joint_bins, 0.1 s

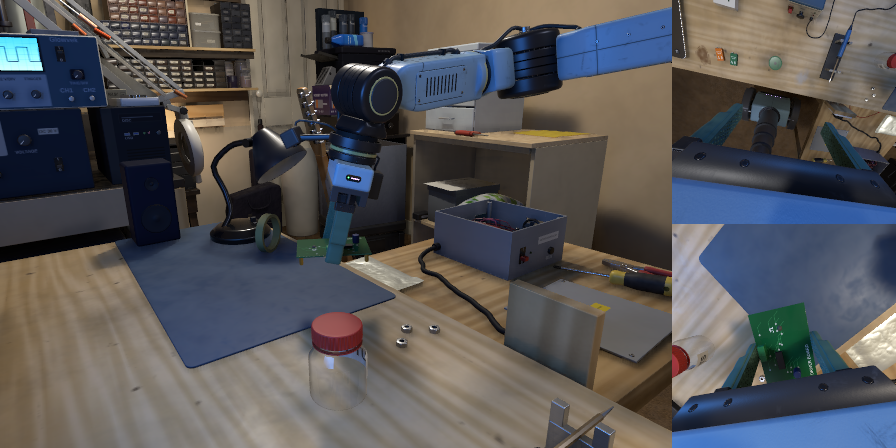R joints 62 71 -67 73 75 -73 32, 479 -583 98, 20 -12 -97, -49 -87 0, 69. L joints 108 2 -73 73 -77 111 -104, 420 -38 398, 0 0 -100, 0 -100 0, 110. Torso joints 248. Camera 793 -91 303, -52 -80 -29, -83 55 -2

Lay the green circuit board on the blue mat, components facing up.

125 123 129 111 131 134 115 142 128 128 128 128 128 128 128 255 128
